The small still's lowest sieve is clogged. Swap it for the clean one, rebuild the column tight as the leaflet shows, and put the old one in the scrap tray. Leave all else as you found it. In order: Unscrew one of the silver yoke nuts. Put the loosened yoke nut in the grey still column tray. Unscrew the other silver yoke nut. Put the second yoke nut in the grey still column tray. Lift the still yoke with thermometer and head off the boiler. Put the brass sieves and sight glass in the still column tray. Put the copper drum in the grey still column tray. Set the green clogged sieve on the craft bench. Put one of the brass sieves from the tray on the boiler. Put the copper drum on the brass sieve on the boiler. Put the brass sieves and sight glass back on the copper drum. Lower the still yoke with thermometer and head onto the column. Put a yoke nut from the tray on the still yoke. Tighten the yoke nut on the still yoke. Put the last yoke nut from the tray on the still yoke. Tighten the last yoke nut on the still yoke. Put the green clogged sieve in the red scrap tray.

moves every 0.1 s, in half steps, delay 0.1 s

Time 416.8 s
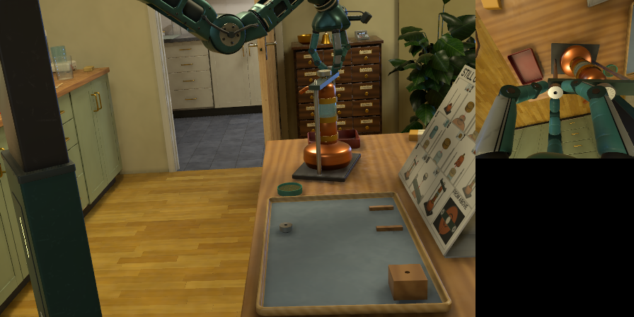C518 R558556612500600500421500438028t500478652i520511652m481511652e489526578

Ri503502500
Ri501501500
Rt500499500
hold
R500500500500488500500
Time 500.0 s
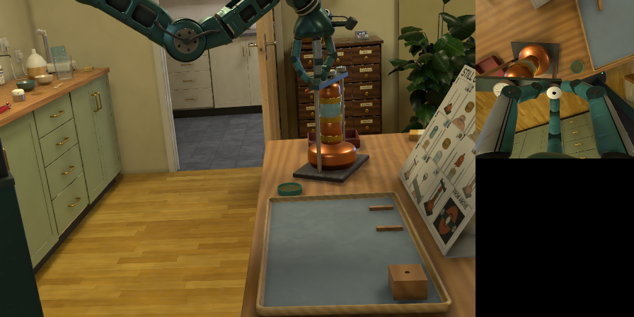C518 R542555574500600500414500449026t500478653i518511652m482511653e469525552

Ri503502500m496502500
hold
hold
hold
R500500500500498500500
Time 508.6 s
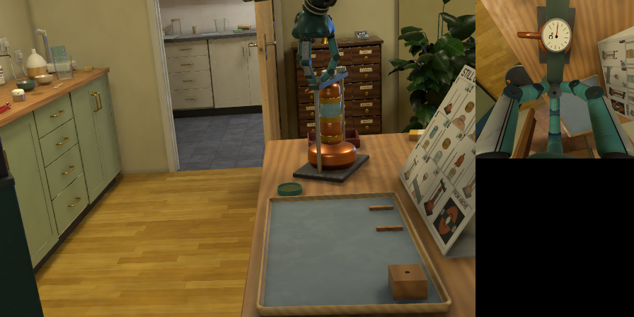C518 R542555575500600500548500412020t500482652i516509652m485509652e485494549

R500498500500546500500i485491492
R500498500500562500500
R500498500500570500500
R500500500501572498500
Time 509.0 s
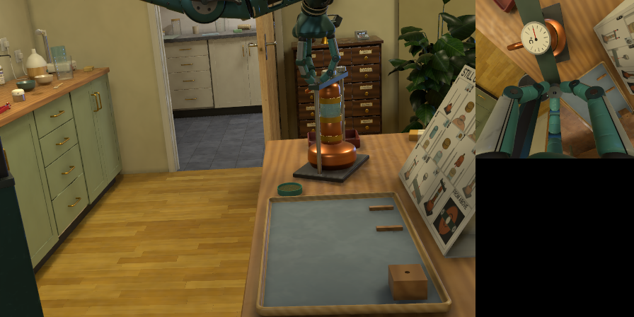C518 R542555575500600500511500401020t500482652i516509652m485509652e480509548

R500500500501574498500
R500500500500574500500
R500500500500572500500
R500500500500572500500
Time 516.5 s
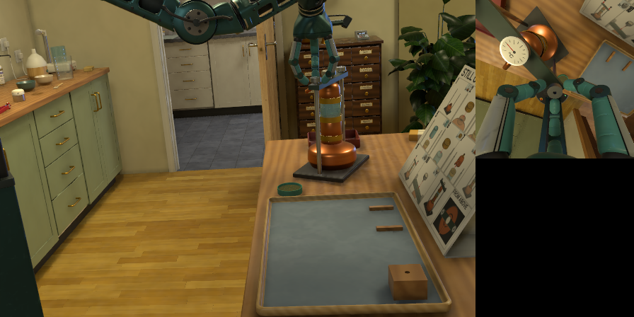C518 R542555575500600500502500400035t500474653i522513652m478513653e478512548

R502500501500414500500
R500498500500434500500
R497500501500458500500
R497498501500480500500
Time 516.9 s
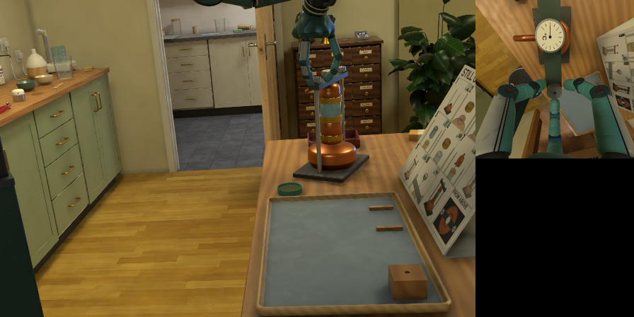C518 R542555575500600500549500413035t500474653i522513652m478513653e485493549

hold
R500500500
hold
hold
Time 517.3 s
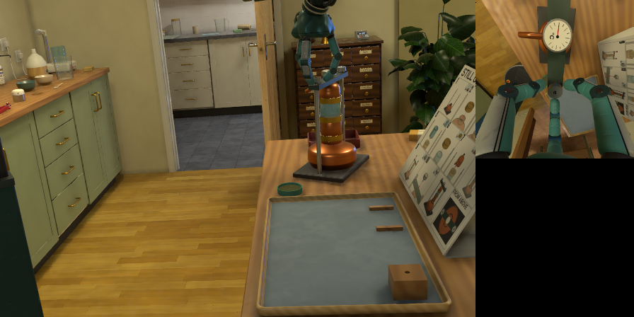C518 R542555575500600500551500414035t500474653i522513652m478513653e486492550

hold
Rt500505500i496498500m505497500
hold
Rt500505500i496498500m505497500
Rt500505500i496498500m505497500
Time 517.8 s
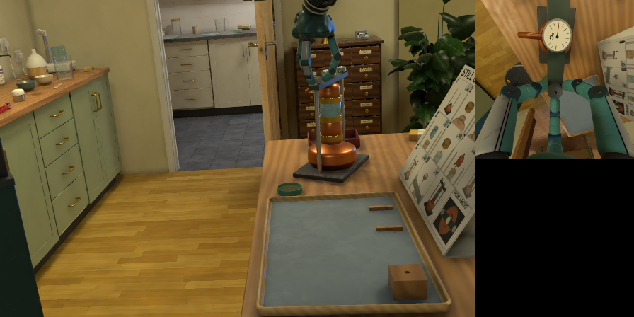C518 R542555575500600500551500414026t500479653i519511652m482510653e486492550

Rt500505500i496498500m505497500
Rt500501500i496497500m501499500
R500500500500508500500t500504498i496498498m505497497
R500500500500522500500t500509495i490494494m512493493
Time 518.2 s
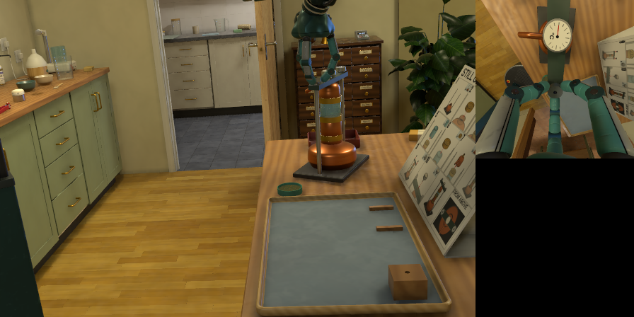C518 R542555575500600500550500413022t500481653i517510653m483510653e485493550

R500502500500540500500t500511495i488493493m514492492
R500500500500558500500m512493493
R500500500500568500500t500509496i489494495
R500500500501572498500m512493494
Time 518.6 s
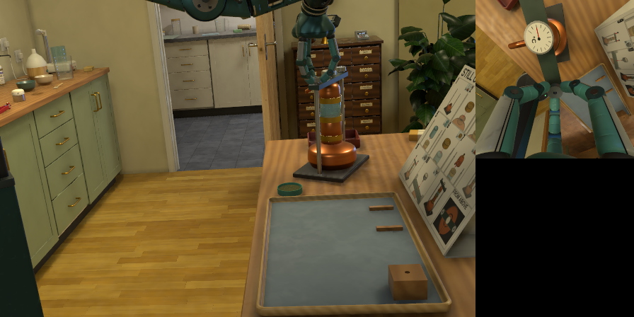C518 R542555575500600500515500401020t500482652i517510652m485509652e480508548

R500500500501574498500
R500500500500574500500
R500500500500572500500
R500500500500572500500
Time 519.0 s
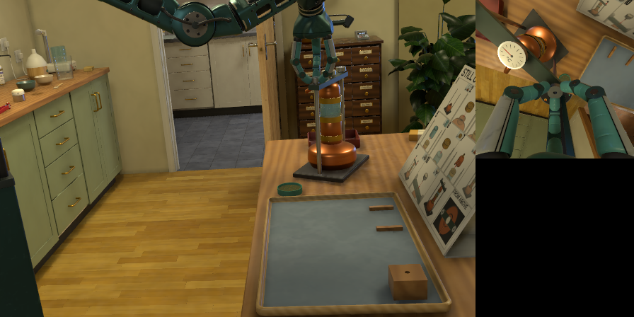C518 R542555575500600500463500407020t500482652i517510652m484509652e474519548

R500500500500572500500
R500500500500572500500
R500500500500564500500
R498500499500552500500
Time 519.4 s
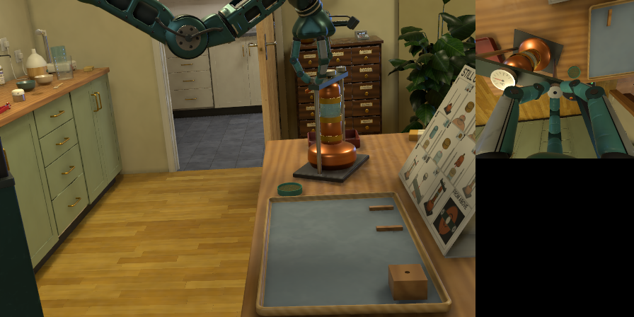C518 R542555575500600500420500440020t500482652i517510652m485509652e469524551

R498500499498534499500
hold
hold
hold
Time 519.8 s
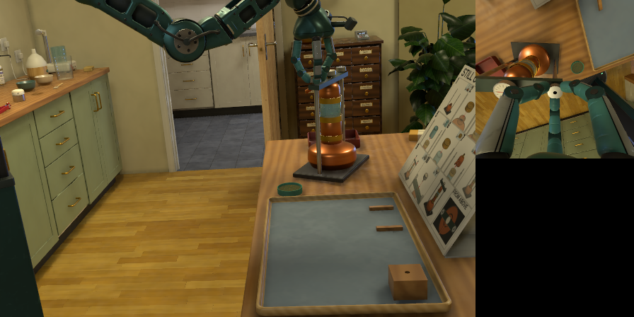C518 R542555575500600499414500449020t500482652i517510652m485509652e468525552

hold
Rt500507497i491495496m509494496
Rt500503499i497498499m503498499
Rt500499500i501500500m499500500
Rt500499500i501501500m499501500
Rt500498500i502501500m498501500
Rt500498500i502501500m498501500
Rt500495500i505503500m495503500
Rt500495500i503502500
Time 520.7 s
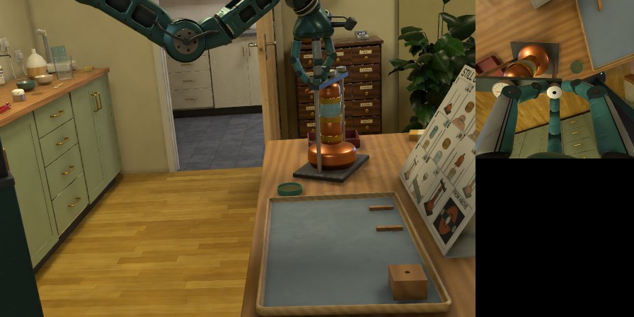C518 R542555575500600499414500449030t500476653i521512652m480511653e468525552

hold
Rt500499500
R499498502500496500500
R499498502500478500500
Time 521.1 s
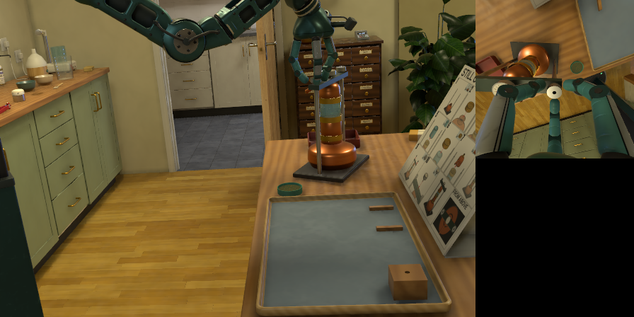C518 R542555575500600499415500448034t500474653i522513652m478513653e468525552

R500500500500456500500
R501500498502426501500
R501500498502404501500
R503500499500394500500
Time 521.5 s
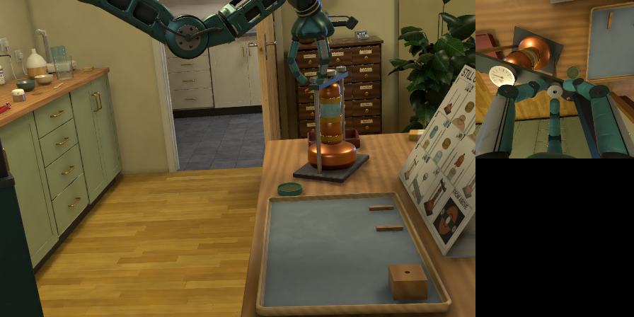C518 R542555575500600499457500410034t500474653i522513652m478513653e472521549

R503500499500392500500
R503498499502396501500
R503498499502402501500
R502500501502418501500
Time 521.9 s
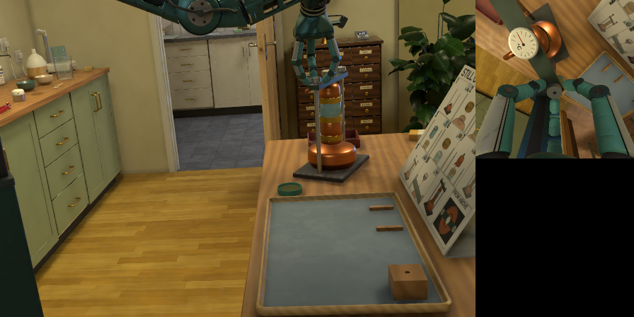C518 R542556575500600500520500402034t500474653i522513652m478513653e481506548

R500500500500436500500
R498500499500458500500
R497498501500480500500
hold
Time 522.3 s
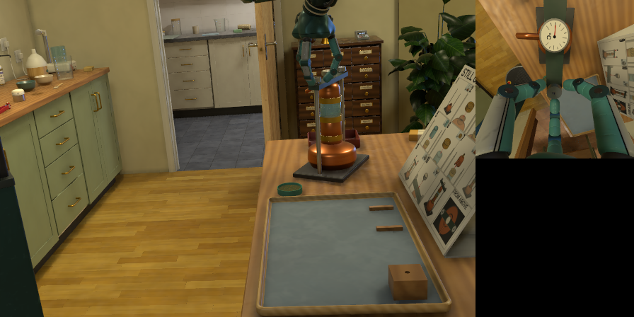C518 R542555575500600500551500414034t500474653i522513652m478513653e486491549

hold
hold
Rt500506500i496498500m505497500
hold
Rt500506500i496497500m505497500
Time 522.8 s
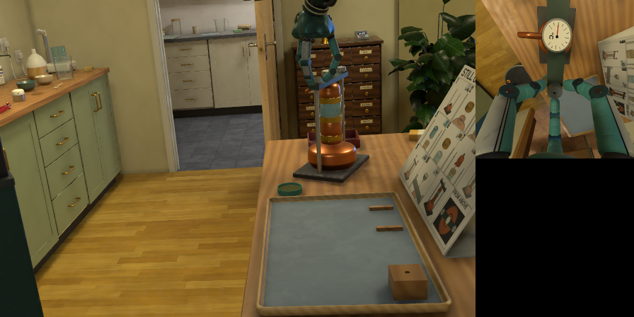C518 R542555575500600500551500414026t500479653i519511653m482511653e486491550

Rt500506500i495497500m505497500
Rt500504500m505497500
Rt500502499i499499499m502499499
Rt500507497i492496496m508495496
Rt500512494i486492492m514492492
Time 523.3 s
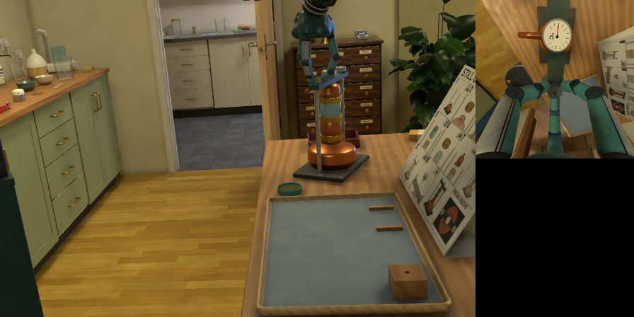C518 R542555575500600500551500414022t500481653i517510653m484509653e486491550

Rt500515493i483490491m517490490
hold
R501500498500508500500
R500498500500522500500
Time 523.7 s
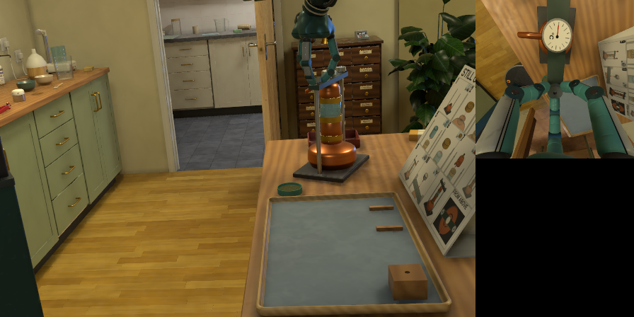C518 R542556575500600500549500413020t500482653i516509652m485509653e486493549

R500498500500540500500
R500500500500558500500
R500500500501568498500
R500498500501572498500
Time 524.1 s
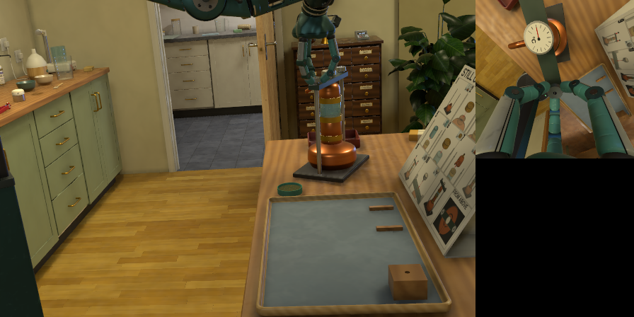C518 R542555575500600500508500400020t500482653i516509652m485509653e480508548

R500498500500572500500
R500500500500574500500
R498500499500574500500
R498498499500572500500
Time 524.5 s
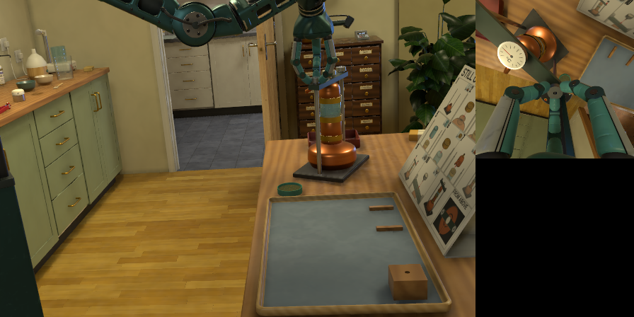C518 R542555575500600500462500407020t500482653i516509652m485509653e474519548

R498500499500572500500
R498500499500572500500
R498498499500564500500
R498498499498552499500
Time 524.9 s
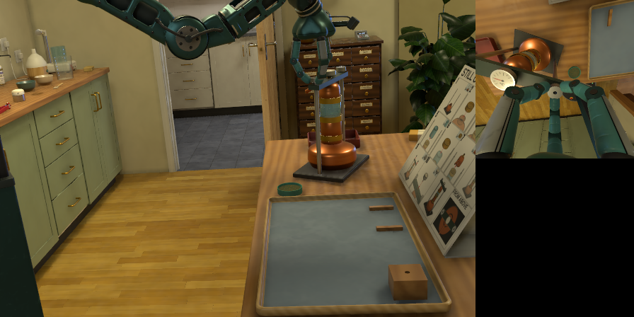C518 R542555575500600501420500440020t500482653i516509652m485509652e469524551

R498498499498532499500
R498498499500514500500
hold
hold
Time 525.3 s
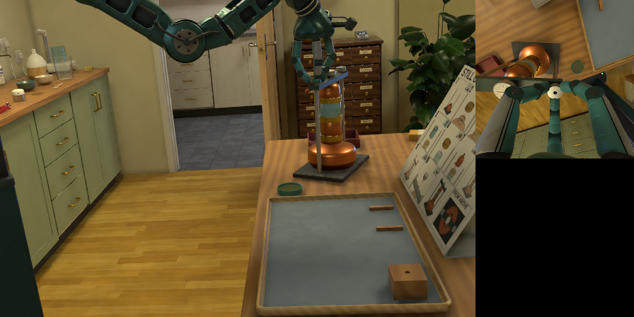C518 R542555575500600500414500449020t500482653i516509652m485509652e468525552

Rt500510495i488493494m512493493
Rt500504498i496497498m504497498
R496498498t500499500i501500500m499500500
Rt500499500i501501500
Rt500499500i501501500m499501500
R498500499t500498500i502501500m498501500
Rt500495500i505503500m495503500
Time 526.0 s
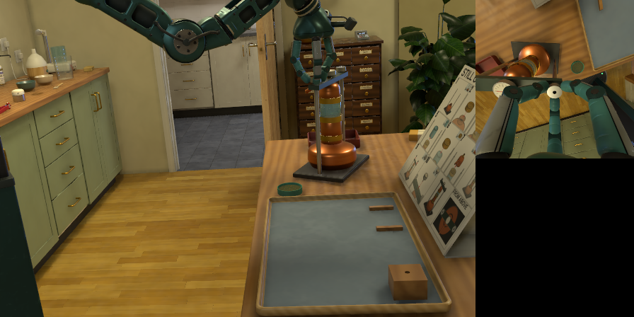C518 R542555575500600500414500449025t500479653i518511653m483510653e468525552

Rt500494499m495503500
Rt500496499i503502500
hold
R500500500500496500500t500501500
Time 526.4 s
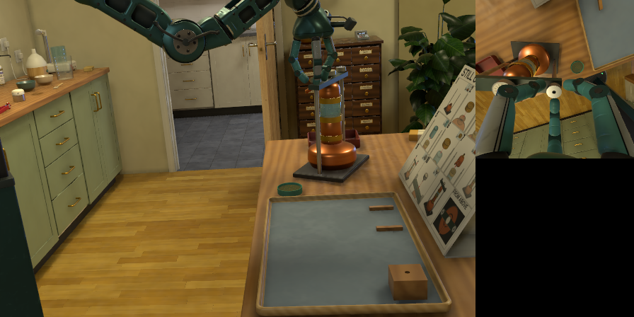C518 R542555575500600500414500449035t500473652i522513653m478513653e468525552

R500500500500478500500t500501500
R500500500500456500500
R501500498500426500500
R503498499500404500500
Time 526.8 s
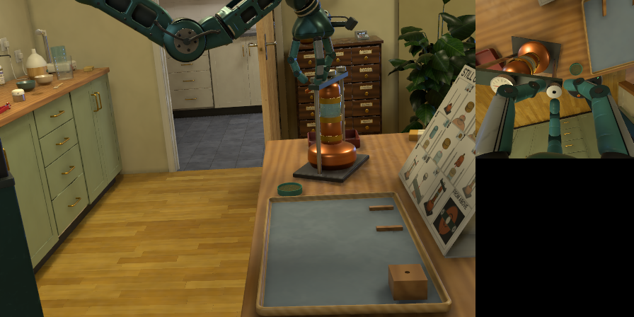C518 R541556575500600500427500431035t500474652i523513653m478513653e470523550

R503498499500394500500
R502498501500392500500
R502500501502398501500
R502498501502406501500
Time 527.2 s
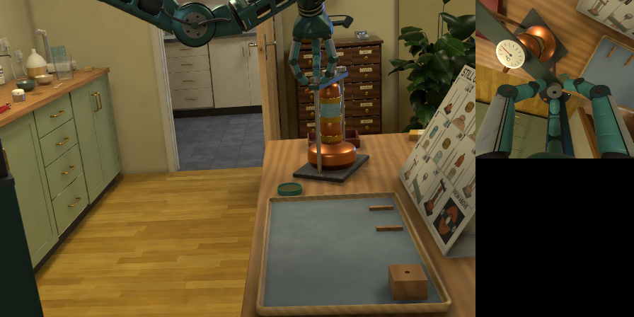C518 R542555575500600499494499400035t500474652i523513653m478513653e478511548

R502498501500420500500
R502498501500438500500
R499500502500456500500
R497500501500476500500
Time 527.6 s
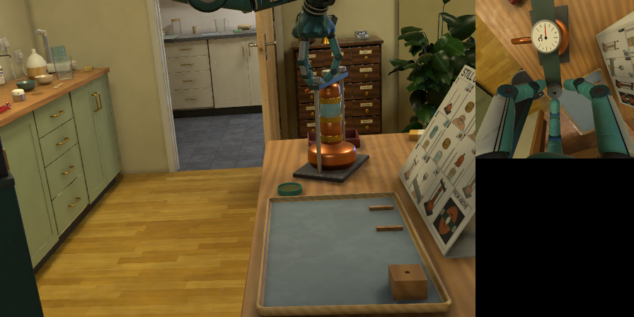C518 R542555575500600500548500412035t500474652i523513653m478513653e485494549

hold
hold
hold
Rt500504500i496498500m504498500
Rt500505500i495497500m505497500
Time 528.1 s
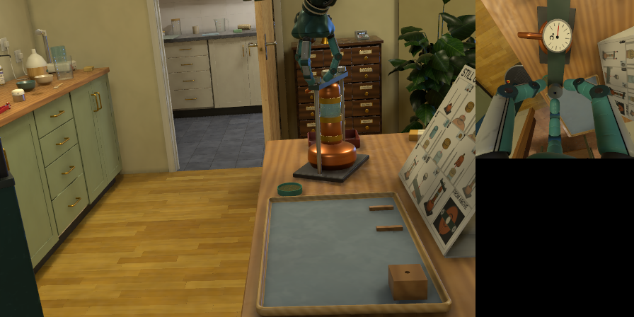C518 R542555575500600500551500414034t500475652i522513653m478512653e486491550

Rt500505500m505497500
Rt500505500i495497500m505497500
Rt500505500i495497500m505497500
Rt500505500i499500500m501499500
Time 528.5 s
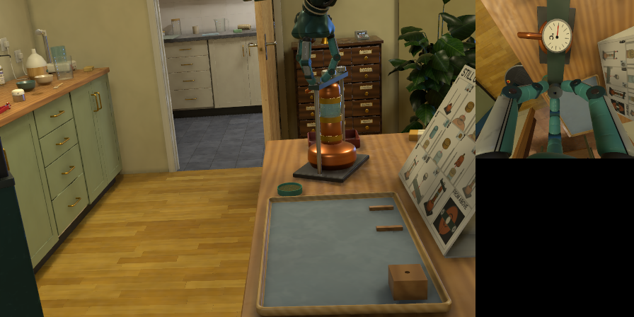C518 R542555575500600500551500414023t500480653i518510653m483510653e486491550

Rt500504498i494497497m506496497
Rt500508496i488493493m513493493
Rt500512493i482490489m518489489
hold
R500500500500504500500i484491491
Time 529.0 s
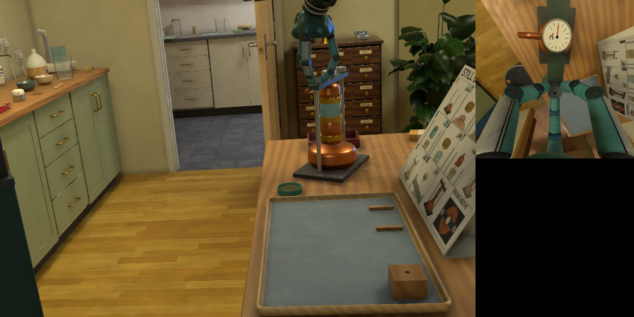C518 R542555575500600500551500414020t500482652i516509652m484509652e486492550

R500498500500516500500
R501500498500534500500
R500500500500554500500
R500500500501566498500
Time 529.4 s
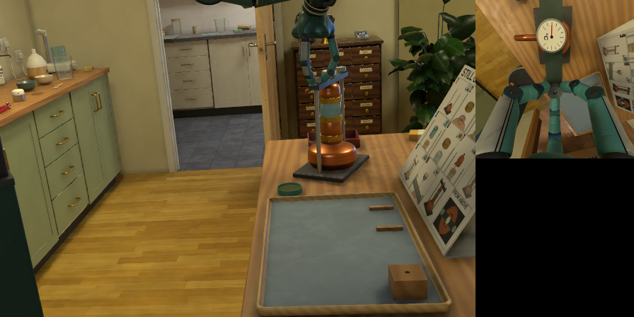C518 R542556575500600500536500407020t500482652i516509652m485509652e482503549

R500500500501572498500
R500498500500572500500
R500498500500572500500
R500500500500572500500
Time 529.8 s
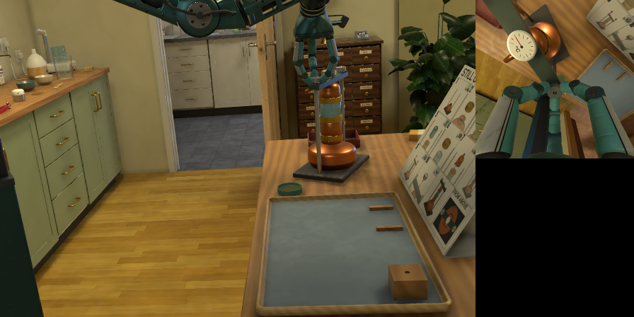C518 R542555575500600500486500401020t500482652i516509652m485509652e476516548

R500500500501574498500
R500500500501574498500
R500500500500572500500
R500500500500568500500
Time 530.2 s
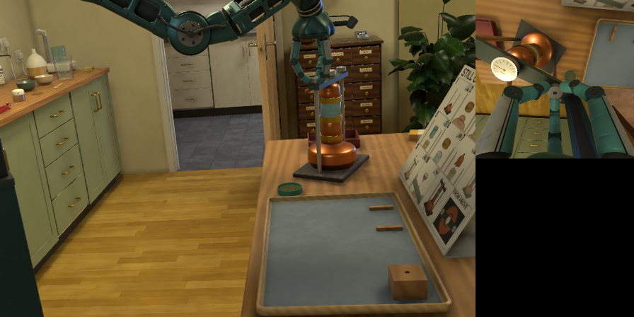C518 R542556575500600500438501422020t500482652i516509652m485509652e470523550

R500500500500556500500
R500498500500538500500
R500498500498518499500
hold
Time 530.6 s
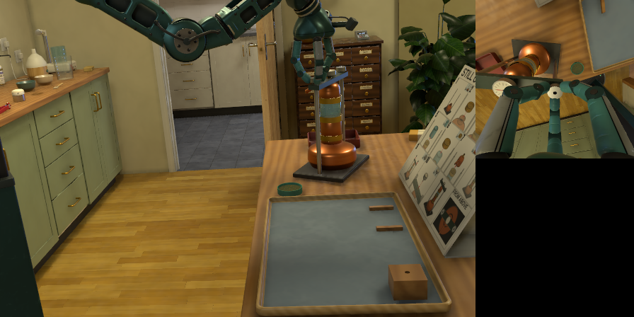C518 R542556575500600500414500449020t500482652i516509652m485509652e468525552

R498500499500500500500
hold
hold
hold
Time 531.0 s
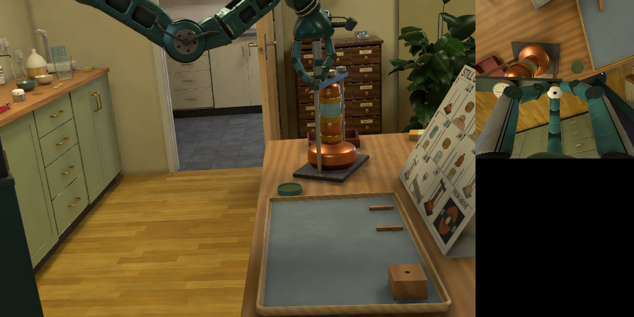C518 R542556575500600500414500449020t500482652i516509652m485509652e468525552

hold
R498498499
R496498498
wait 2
Rt500508497i490494495m511494495
Rt500502499i497498499m503498499
Rt500499500i501500500m499500500
Rt500499500i501501500m499501500
Rt500499500i502501500m498501500
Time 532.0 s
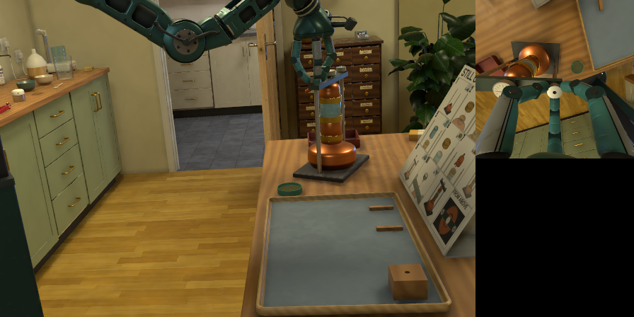C518 R542555575500600500414500449024t500479653i518510652m483510653e468525552

Rt500498499
Rt500495500i504502500m495503500
Rt500495500
Rt500497500
Ri502501500
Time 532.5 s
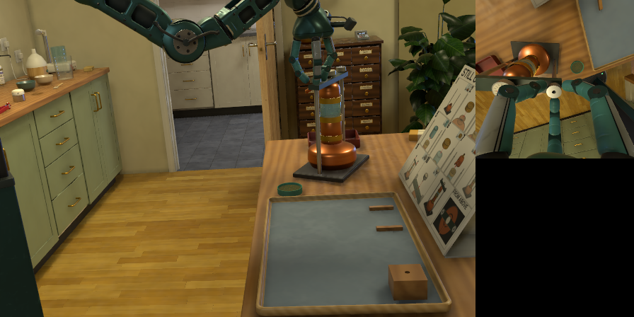C518 R542555575500600500414500449033t500474652i521512652m479512653e468525552

R500500500500494500500
R500500500500474500500
R500500500500450500500
R501500498500422500500
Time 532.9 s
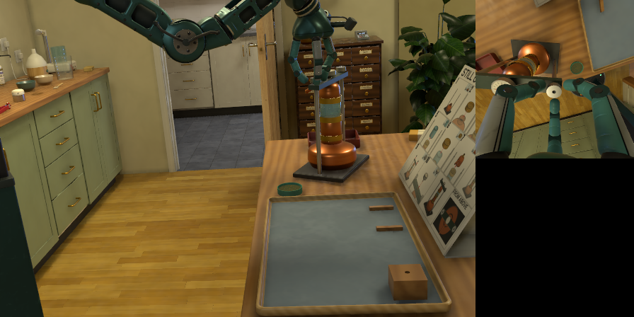C518 R541555575500600500425500434035t500474652i522513652m478513653e469524551

R501500498500400500500
R503498499500392500500
R502498501500392500500
R503498499502394501500
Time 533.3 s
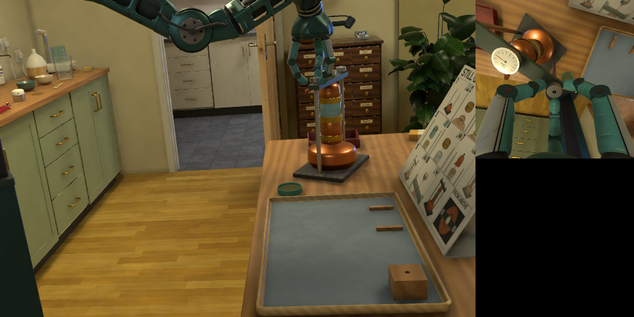C518 R542555574500600499479499402035t500474652i522513652m478513653e476515548

R500500500502400501500
R500498500502416501500
R499500502500440500500
R500498500500468500500
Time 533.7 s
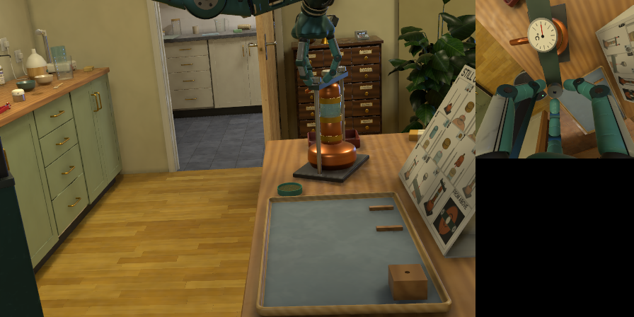C518 R542555574500600500543500410035t500474652i522513652m478513653e485496549

hold
hold
hold
hold
hold
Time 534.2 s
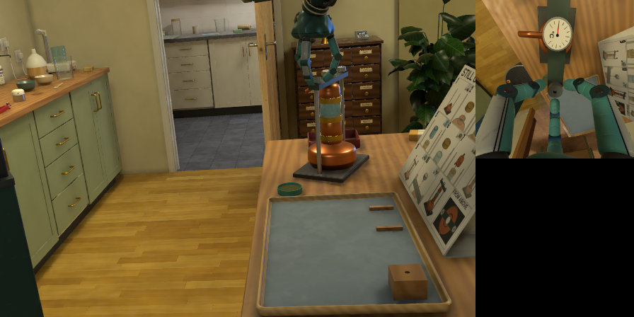C518 R542555574500600500551500414035t500474652i522513652m478513653e486493549

hold
R501502503
hold
R500500500
hold
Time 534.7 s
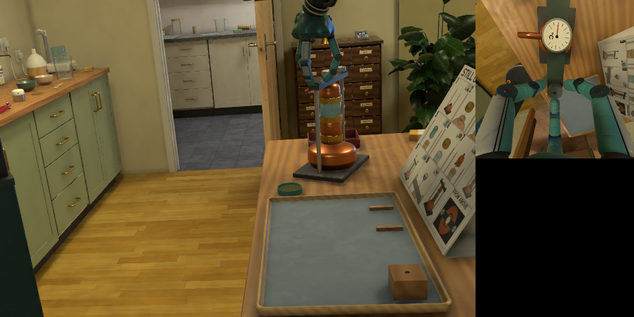C518 R542556575500600500551500414035t500474652i522513652m478513653e486491549

Rm501499500
Rt500504500i496498500m505497500
hold
Rt500504500i496498500m505497499
Rt500504500i496497500m505497499
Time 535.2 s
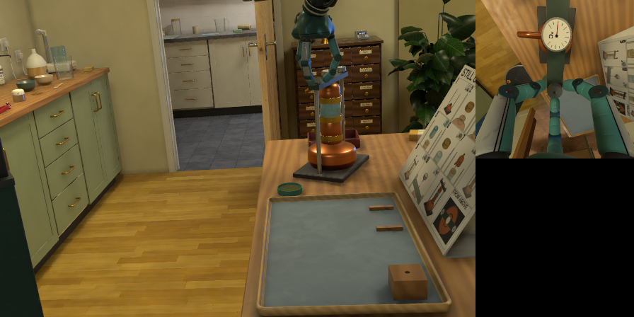C518 R542556574500600500551500414027t500478652i520511652m482510653e486491549

Rt500504500i496498500m505497500
Rt500504500i498499500m500500501
Rt500502499i496497498m504498498
Rt500507497i489494495m510494494
Rt500511494i483491491m516491490
Rt500512494i483490490m516491490
